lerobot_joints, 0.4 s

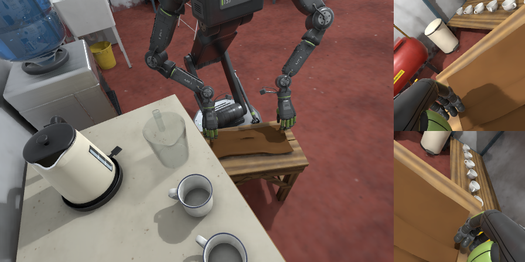R joints -15 30 -41 93 -30 -54 90, 269 -232 532, 0 1 -100, 91 -42 0, 35, tips 15 22 124, 21 72 125, 4 72 125, -13 72 122, -28 74 109. L joints 44 25 -112 75 -8 -38 99, 396 92 534, 1 1 -100, -94 35 0, 35, tips 15 -22 124, 21 -72 125, 4 -72 125, -13 -72 121, -28 -74 109. Torso joints 398. Camera 898 -523 1375, -62 20 -76, 43 90 -12
{"right_j1.pos": -15.5, "right_j2.pos": 30.1, "right_j3.pos": -40.6, "right_j4.pos": 93.5, "right_j5.pos": -29.9, "right_j6.pos": -54.2, "right_j7.pos": 90.4, "right_grip.pos": 37, "right_thumb_x.pos": 15.0, "right_thumb_y.pos": 21.5, "right_thumb_z.pos": 124.4, "right_index_x.pos": 20.8, "right_index_y.pos": 71.9, "right_index_z.pos": 125.1, "right_middle_x.pos": 4.2, "right_middle_y.pos": 72.1, "right_middle_z.pos": 125.1, "right_ring_x.pos": -12.5, "right_ring_y.pos": 72.1, "right_ring_z.pos": 121.9, "right_little_x.pos": -27.8, "right_little_y.pos": 74.4, "right_little_z.pos": 109.3, "left_j1.pos": 44.3, "left_j2.pos": 25.0, "left_j3.pos": -112.0, "left_j4.pos": 75.5, "left_j5.pos": -8.0, "left_j6.pos": -38.2, "left_j7.pos": 98.8, "left_grip.pos": 37, "left_thumb_x.pos": 15.1, "left_thumb_y.pos": -21.6, "left_thumb_z.pos": 124.0, "left_index_x.pos": 20.9, "left_index_y.pos": -71.7, "left_index_z.pos": 125.1, "left_middle_x.pos": 4.0, "left_middle_y.pos": -72.0, "left_middle_z.pos": 125.1, "left_ring_x.pos": -12.8, "left_ring_y.pos": -72.1, "left_ring_z.pos": 121.4, "left_little_x.pos": -27.6, "left_little_y.pos": -74.4, "left_little_z.pos": 109.4, "t1.pos": 398.1}

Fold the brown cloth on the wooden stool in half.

{"right_j1.pos": -16.1, "right_j2.pos": 30.1, "right_j3.pos": -40.6, "right_j4.pos": 93.9, "right_j5.pos": -30.4, "right_j6.pos": -54.4, "right_j7.pos": 90.7, "right_grip.pos": 37, "right_thumb_x.pos": 15.1, "right_thumb_y.pos": 21.4, "right_thumb_z.pos": 124.3, "right_index_x.pos": 20.7, "right_index_y.pos": 72.2, "right_index_z.pos": 125.0, "right_middle_x.pos": 4.2, "right_middle_y.pos": 72.2, "right_middle_z.pos": 125.1, "right_ring_x.pos": -13.0, "right_ring_y.pos": 72.7, "right_ring_z.pos": 122.1, "right_little_x.pos": -27.8, "right_little_y.pos": 74.3, "right_little_z.pos": 109.3, "left_j1.pos": 44.5, "left_j2.pos": 25.3, "left_j3.pos": -112.7, "left_j4.pos": 76.3, "left_j5.pos": -8.5, "left_j6.pos": -38.8, "left_j7.pos": 99.7, "left_grip.pos": 37, "left_thumb_x.pos": 15.0, "left_thumb_y.pos": -21.2, "left_thumb_z.pos": 124.0, "left_index_x.pos": 21.1, "left_index_y.pos": -72.2, "left_index_z.pos": 125.1, "left_middle_x.pos": 4.2, "left_middle_y.pos": -72.8, "left_middle_z.pos": 124.5, "left_ring_x.pos": -12.6, "left_ring_y.pos": -71.9, "left_ring_z.pos": 121.3, "left_little_x.pos": -28.0, "left_little_y.pos": -74.8, "left_little_z.pos": 108.9, "t1.pos": 397.3}
